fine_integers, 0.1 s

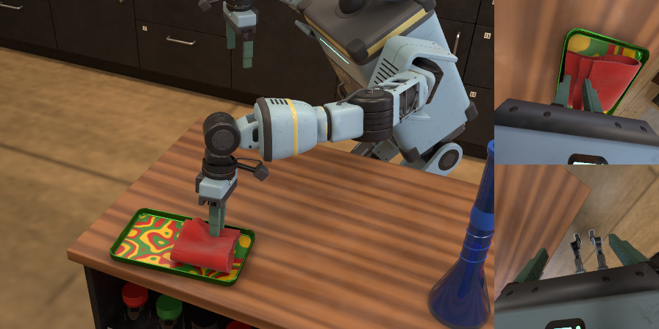R 459 20 205, 0 0 -100, 0 -100 0, 110. L 664 449 33, 11 16 -98, 59 78 20, 23. Camera 965 1403 891, -29 -76 -57, -94 35 1
45931,1981,20540,-31411,-2,-6,11000,66415,44927,3275,9670,29139,2977,2255

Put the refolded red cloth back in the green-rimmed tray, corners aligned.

45931,1997,20536,-31412,-3,-4,11000,66580,45180,3075,9651,29151,2961,2258
